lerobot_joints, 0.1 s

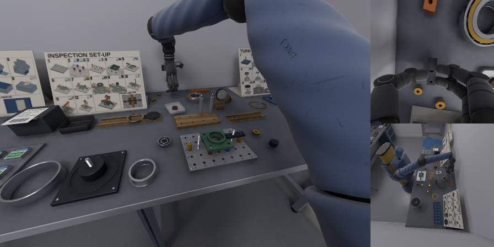R joints 128 -4 -136 59 -70 56 -51, 934 42 41, 0 0 -100, -95 -31 0, 12, tips 0 -19 159, 15 16 160, -15 16 161. Torso joints 281. Base. Head -3 34. Camera 144 -6 315, 82 -4 -56, -5 -100 0
{"j1.pos": 128.3, "j2.pos": -3.7, "j3.pos": -135.7, "j4.pos": 59.3, "j5.pos": -69.5, "j6.pos": 55.8, "j7.pos": -50.5, "grip.pos": 8, "thumb_x.pos": 0.0, "thumb_y.pos": -19.2, "thumb_z.pos": 159.2, "index_x.pos": 15.2, "index_y.pos": 15.7, "index_z.pos": 160.0, "middle_x.pos": -15.2, "middle_y.pos": 15.7, "middle_z.pos": 160.6, "t1.pos": 281.3, "forward.pos": 0.0, "left.pos": 0.0, "turn_left.pos": 0.0, "pan.pos": -3.0, "tilt.pos": 34.1}

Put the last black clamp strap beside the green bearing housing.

{"j1.pos": 130.2, "j2.pos": -3.1, "j3.pos": -135.2, "j4.pos": 60.7, "j5.pos": -70.7, "j6.pos": 56.6, "j7.pos": -50.4, "grip.pos": 0, "thumb_x.pos": 0.0, "thumb_y.pos": -12.2, "thumb_z.pos": 154.6, "index_x.pos": 15.2, "index_y.pos": 8.7, "index_z.pos": 156.0, "middle_x.pos": -15.2, "middle_y.pos": 11.7, "middle_z.pos": 159.1, "t1.pos": 281.3, "forward.pos": 0.0, "left.pos": 0.1, "turn_left.pos": 0.0, "pan.pos": -3.0, "tilt.pos": 34.1}
